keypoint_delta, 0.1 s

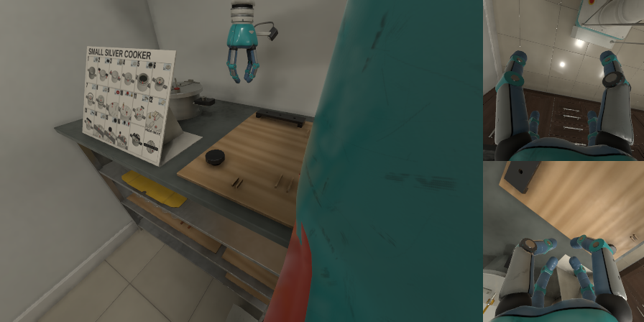R 2 103 552, 0 100 0, -57 0 -82, 31, tips 0 -22 123, 23 0 123, 0 22 123, -22 0 123. L -344 143 -231, 0 100 0, 87 0 50, 126, tips 0 73 123, 73 0 123, 0 -73 123, -73 0 123. Base. Head -60 38. Camera 295, 0 62 79, 100 0 0

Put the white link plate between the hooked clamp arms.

R500500500502499504497499497t500500500i500500500m500499500r500500500 L500500500 B436500502 E501500
